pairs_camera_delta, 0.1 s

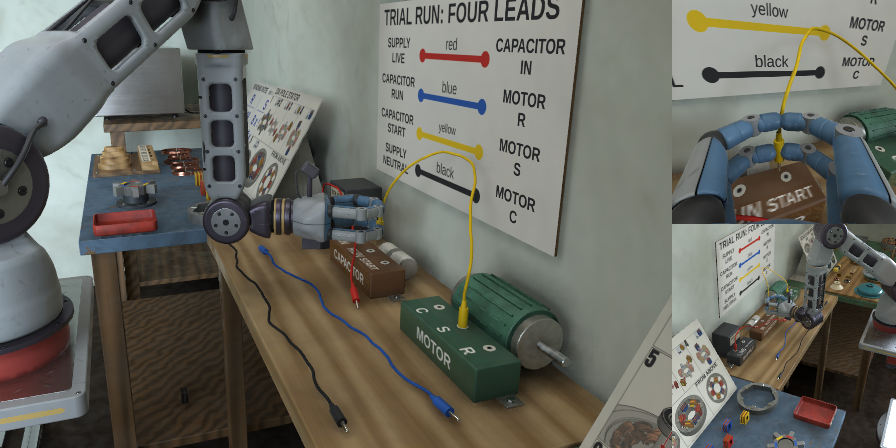R 79 -9 1000, 100 2 4, 3 27 -96, 0, tips 18 -9 133, 18 4 131, -18 3 130, -18 -17 129. Base. Camera 404, 0 -96 -29

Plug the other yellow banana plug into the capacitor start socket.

position x=+8 y=+7 z=+0 rotation rx=+1.5 ry=-2.1 rz=-1.7 thumb thumb_x=+0 thumb_y=+22 thumb_z=-20 index index_x=+0 index_y=-29 index_z=-28 middle middle_x=+0 middle_y=-29 middle_z=-27 ring ring_x=+0 ring_y=+28 ring_z=-19 | base forward=+0 left=+0 turn_left=+0.0
